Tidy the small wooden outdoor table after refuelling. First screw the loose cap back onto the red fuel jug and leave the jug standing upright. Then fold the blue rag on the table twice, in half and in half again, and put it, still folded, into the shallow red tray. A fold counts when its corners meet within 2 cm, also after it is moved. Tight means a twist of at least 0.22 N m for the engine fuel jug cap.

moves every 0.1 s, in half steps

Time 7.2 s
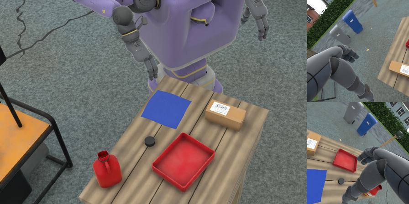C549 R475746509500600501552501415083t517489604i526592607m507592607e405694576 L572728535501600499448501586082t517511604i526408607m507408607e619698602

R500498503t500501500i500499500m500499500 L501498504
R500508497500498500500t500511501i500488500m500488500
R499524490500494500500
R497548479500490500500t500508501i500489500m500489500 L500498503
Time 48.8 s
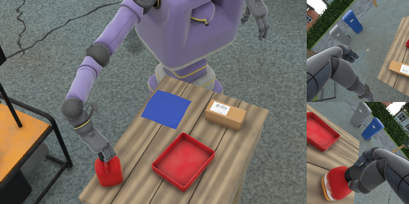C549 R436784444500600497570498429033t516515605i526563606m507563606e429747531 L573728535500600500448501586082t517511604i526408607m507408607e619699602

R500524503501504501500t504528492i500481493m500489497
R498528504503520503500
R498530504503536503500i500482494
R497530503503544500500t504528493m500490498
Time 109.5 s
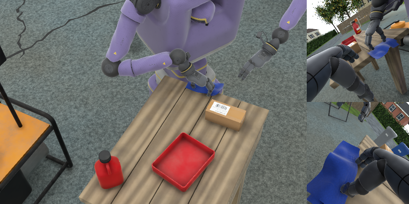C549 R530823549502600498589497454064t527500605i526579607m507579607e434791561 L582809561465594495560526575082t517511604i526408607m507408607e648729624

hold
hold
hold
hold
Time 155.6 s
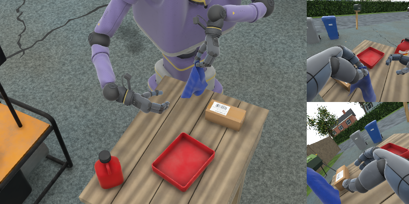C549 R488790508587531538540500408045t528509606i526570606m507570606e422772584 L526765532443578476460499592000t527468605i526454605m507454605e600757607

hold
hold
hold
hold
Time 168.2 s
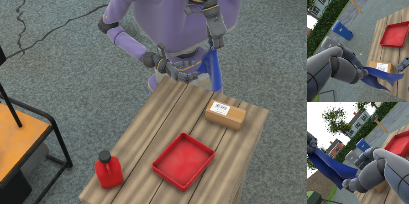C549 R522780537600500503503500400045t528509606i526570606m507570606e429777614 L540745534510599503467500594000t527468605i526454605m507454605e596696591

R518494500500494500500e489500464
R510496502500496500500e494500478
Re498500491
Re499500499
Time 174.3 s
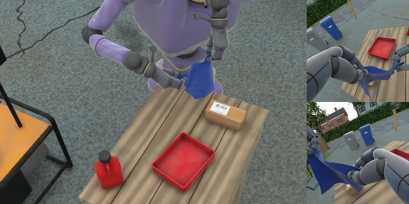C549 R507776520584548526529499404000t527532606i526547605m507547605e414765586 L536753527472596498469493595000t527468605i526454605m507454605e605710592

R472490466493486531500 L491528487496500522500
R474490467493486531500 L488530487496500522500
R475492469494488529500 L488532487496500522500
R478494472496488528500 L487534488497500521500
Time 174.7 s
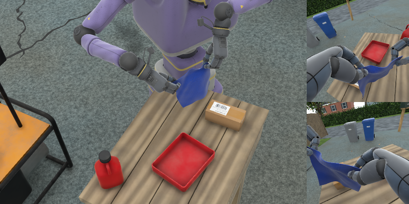C549 R501775512567567531539503408000t527532606i526547605m507547605e410755573 L533760523456590496471490595000t527468605i526454605m507454605e606720593

R480496475494488527500 L488536489496500520500e500536506
R482500473494488524500 L487536488496502520500
R484504476494490524500 L488538489496502517500
R486506481496490522500 L486538491498500515500
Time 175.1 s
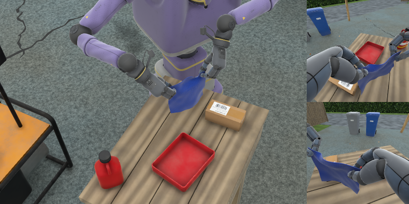C549 R496776506551580533546508411000t527532606i526547605m507547605e409747563 L529769520444583495473488596000t527468605i526454605m507454605e606728595

R487506482496492520500 L488536492498500515500
R488508484496492517500 L488536492496500514500
R491510487496492517500 L489534494497500511500
R494512490496494514500 L490530495498500510500
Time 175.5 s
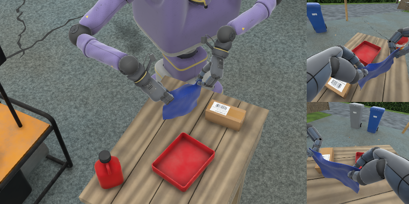C549 R493779502537587534550512414000t527532606i526547605m507547605e410743558 L526777517436576493474487596000t527468605i526454605m507454605e603736596

R496512493498496510500 L495526497500500508500
R496512496498498507500 L496522498
R499506499498498504500 L497514500500500503500
R500500503
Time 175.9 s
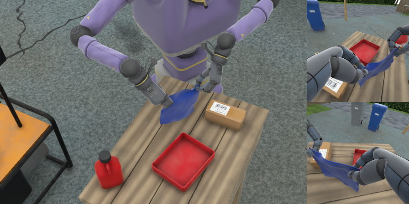C549 R492782500531589534551514415000t527532606i526547605m507547605e412743556 L525782516432573494475486596000t527468605i526454605m507454605e601740597

hold
L501496504
hold
hold
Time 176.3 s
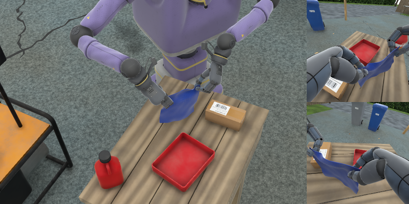C549 R492782500531589534552514416000t527531606i526547605m507547605e412743556 L525782516432573493475486596000t527468605i526454605m507454605e601740597

hold
hold
hold
hold
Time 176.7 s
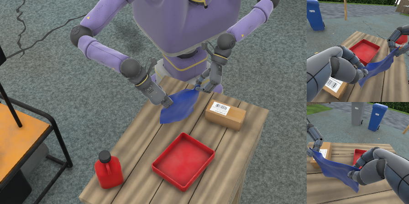C549 R492782500531589534552514416000t527532606i526547605m507547605e412743556 L525782516432573493475486596000t527468605i526454605m507454605e601740597

hold
hold
hold
hold
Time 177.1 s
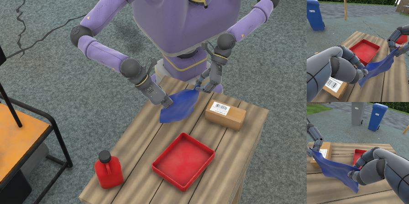C549 R492782500531589534552514416000t527531606i526547605m507547605e412743556 L525782516432573493475486596000t527468605i526454605m507454605e601740597

hold
R504514504 L504504504500500497500
R507530505 L508510506502502493500e499490496
R507532507 L508514509502502490500
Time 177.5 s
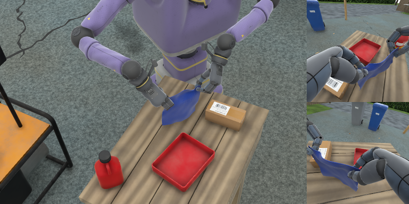C549 R493785500531589534552514415000t527531606i526547605m507547605e413745557 L526784516434575494475485596000t527468605i526454605m507454605e601740597

R504528513 L504514513502500490500
R496520522501500501500 L493514522503500495500
R488512529 L487512530503500500500
R484508533503500503500 L485510535504500502500
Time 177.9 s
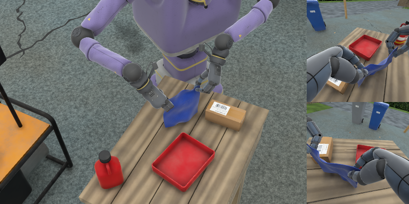C549 R492790504530589534552515416000t527531606i526547605m507547605e411746559 L525787520437578496475485596000t527468605i526454605m507454605e601741597

R484508539505500503500 L482508540507500502500
R481508541505500503500 L480508544507502502500e499530514
R479510543505500503500 L479510546507500502500
R479512546507500505500 L479514546507500502500
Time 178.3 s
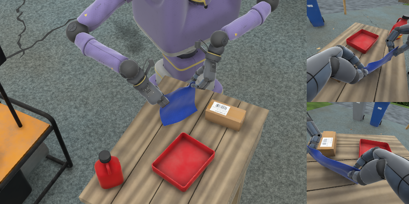C549 R488793512528588538551520416000t527531606i526547605m507547605e406743564 L521790529436577500475479595000t527468605i526454605m507454605e601746600

R479516546507500505500 L477516547506500500500
R477518547505500503500 L479518548507500502500
R479520548505500503500 L477520550507500502500
R479522548507500505500 L477522550507500502500
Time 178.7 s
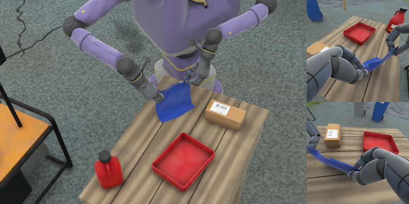C549 R483797522526587542550525417000t527531606i526547605m507547605e402741570 L516794539435576504475474593000t527468605i526454605m507454605e601751603

R477522547507500505500 L476522548505500503500e490538522
R479524546505500503500 L479524546507500502500e487540525
R480524544505500503500 L479524546507500502500e488530519
R481524541505500503500 L479524543504502502500
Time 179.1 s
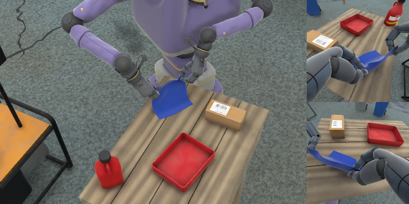C549 R478803532524585546549530419000t527531606i526547605m507547605e400742578 L511800549434575508476469592000t527468605i526454605m507454605e599759608

R481524539504500504500 L481524541504502502500e487530522
R485522535504500504500 L484522536506500500500e484536527
R490516528 L488516529504500502500e487528522
R493508517501498501500 L493508517
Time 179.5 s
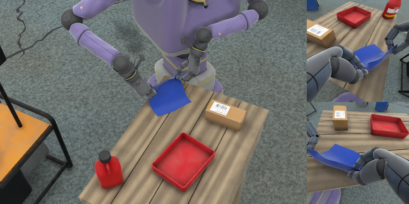C549 R474808539522585549549534419000t527531606i526547605m507547605e399742583 L507805556433574511477466591000t527468605i526454605m507454605e596765613

L500502506500500500500
hold
hold
R507498493504502502500 L506498492503498500500
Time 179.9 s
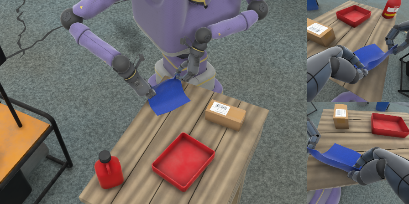C549 R474809539521585549549534420000t527531606i526547605m507547605e399742583 L507806556433574511476466591000t527468605i526454605m507454605e596766613

R511500482505504503500 L513498478508496500500
R513504478505504506500 L516502473508496500500
R511506479505504506500 L514506474509496498500
R511506479504502507500 L514510477507498496500
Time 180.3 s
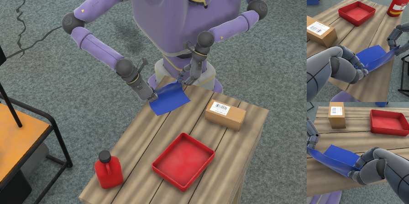C549 R476810535520583552546540420000t527531606i526547605m507547605e401743576 L510807551433573514474460588000t527468605i526454605m507454605e595764611

R511510482504502507500 L514512477507498496500
R511514482502502509500 L514516477509500495500
R511514482502500509500 L513518478510500494500
R511516482502500509500 L513522478509500492500
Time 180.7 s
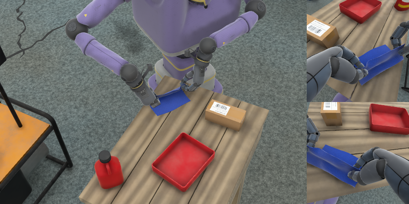C549 R478813530515583554542544421000t527531606i526547605m507547605e405747570 L513811546436575519472455585000t527468605i526454605m507454605e592761608

R511520485502500509500 L512524481507500493500
R511520488502500509500 L511524482507502493500
R509518489501498507500 L509524484507502493500
R506518489501498507500 L508522485506502492500
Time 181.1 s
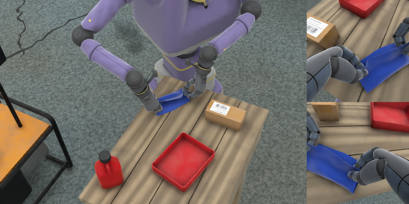C549 R480818527509582556540549422000t527531606i526547605m507547605e410752567 L515817541440577524470451582000t527468605i526454605m507454605e586760605

R505516490500500506500 L506518489505502493500
R504508496500500503500 L504508496
L501500501
hold
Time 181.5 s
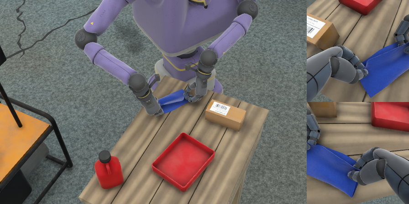C549 R481821525507582556539550423000t527531606i526547605m507547605e413755565 L516820539443578526470450581000t527468605i526454605m507454605e583759604

hold
Lt500515501i500494502m500494502
hold
Lt500514501
hold
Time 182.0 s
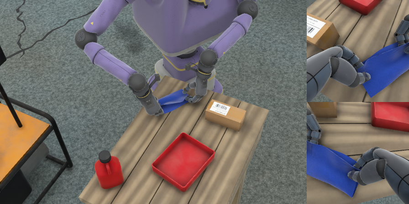C549 R481821525507582556539550422000t527531606i526547605m507547605e413755565 L516820539443578526469450581016t527481606i526449606m507449606e583759604

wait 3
Li500499501m500499501
hold
Li500498501m500498501
hold
hold
Rt501487500i500504502m500505502
Li500498500m500498500
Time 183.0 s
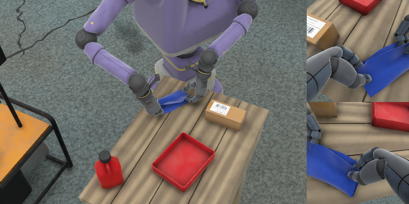C549 R481821525507582556539550422001t527530606i526547605m507547605e413755565 L516820539443578526469450581019t527484606i526449607m507449607e583759604

Rt501487500
Rt500491500
Ri500501500m500501500 Li500498500m500498500
hold
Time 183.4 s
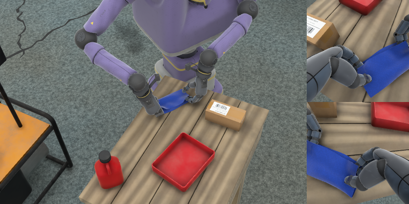C549 R481821525507582556539550422019t527517606i526551607m507551607e413755565 L516820539443578526469450581019t527484606i526448606m507448606e583759604

Rt500499500 Li500499500
Li500500501m500500501
hold
Li500501502m500501502
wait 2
Li500499500m500499500
R501496501 L501498501i500498499m500498499
R503494495 L506498498i500497499m500496499e499492493
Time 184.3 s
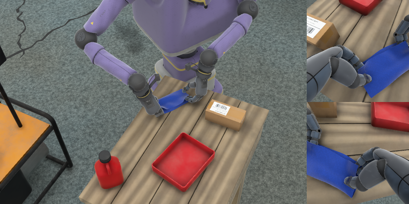C549 R481821525507582556539550422020t527516606i526551607m507551607e413755565 L516820539443578526469450581018t527484606i526450607m507450607e583759604

R506492486 L509494492i500495499m500495499
R508488479 L512488487i500496499m500495499
R510484475 L512482484i500498499m500498499
R510476475 L514474482i500502500m500502500
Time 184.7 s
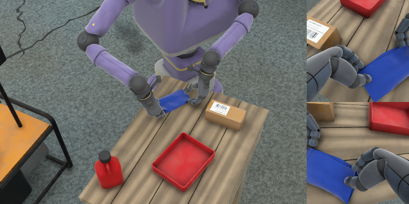C549 R483819520507582556539550422020t527516606i526551607m507551607e416756563 L518818536443578526469450581023t527484606i526445606m507445606e583756602

R508468476 L515468484i500503501m500503501
R508456482 L512458487500500500500i500503501m500503501
R508452488 L508452491
R505466493 L504466496
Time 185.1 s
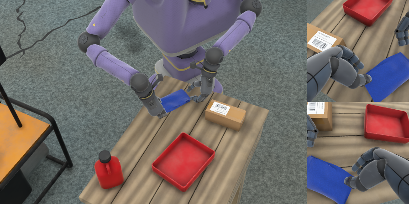C549 R484811516507582556539550422020t527516606i526551607m507551607e417754559 L521810532443578526469450581020t527484606i526448607m507448607e585753600

hold
R500496503
hold
L501496504
R502498506497494500500 L504488507
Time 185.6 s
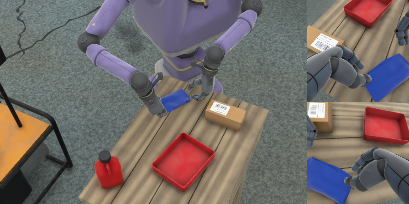C549 R485809515507582556539550423020t527516606i526551607m507551607e417753559 L521808532443578527469450581019t527484606i526448607m507448607e586752600

R505496509495486497500 L509478510
R508496512492478494500 L515466516
R508496515489472494500 L521458521e543486500
R507498517488470492500 L528454526500502500500e555472496
